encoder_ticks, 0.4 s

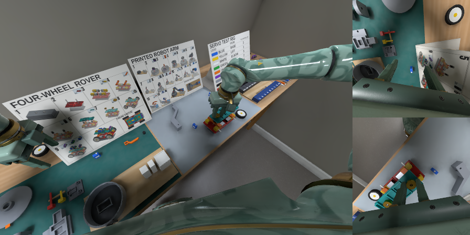R joints 112 57 -122 114 -113 83 -141, 426 -287 116, 0 0 -100, 14 99 0, 24. L joints 79 78 -77 121 -129 108 101, 383 366 144, 0 0 -100, 100 4 0, 69. Torso joints 354. Base. Camera 134 -18 534, 60 -15 -78, -24 -97 0
3325,2701,664,3349,761,2991,440,24,2946,2930,1174,3422,576,3271,3194,69,354,0,0,2048

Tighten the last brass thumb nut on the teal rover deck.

3271,2716,733,3350,722,3034,998,16,2946,2931,1174,3423,576,3271,3194,69,354,0,0,2048
